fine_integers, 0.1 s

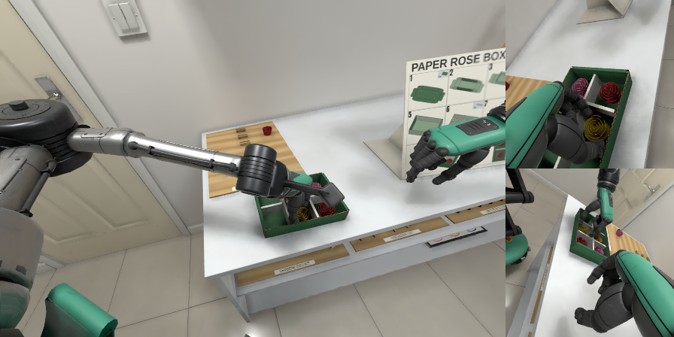R 573 -176 876, -5 13 -99, -31 94 14, 25, tips 14 19 125, 15 75 125, 7 43 74, -10 40 66, -22 40 59. L 455 59 813, -6 -13 -99, -98 21 3, 26, tips 15 -18 125, 15 -73 126, 6 -44 63, -10 -43 56, -22 -41 51. Base. Head 23 29. Camera 194 36 1191, 65 34 -68, 38 -92 -10
57326,-17576,87628,4874,-30693,-2156,2519,1446,1887,12451,1499,7489,12531,650,4324,7400,-981,4046,6622,-2169,3958,5903,45550,5938,81319,18976,-23355,944,2609,1486,-1789,12459,1466,-7350,12557,626,-4446,6311,-1010,-4314,5579,-2180,-4139,5115,0,0,0,4030,5102

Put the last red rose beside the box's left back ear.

57328,-17573,87631,4873,-30693,-2156,2540,1460,1862,12453,1498,7495,12529,569,4329,7400,-983,4054,6629,-2178,3950,5910,45554,5940,81329,18977,-23355,945,2708,1490,-1705,12457,1466,-7416,12555,626,-4446,6411,-1023,-4344,5553,-2104,-4050,5197,2,5,-1,4025,5101
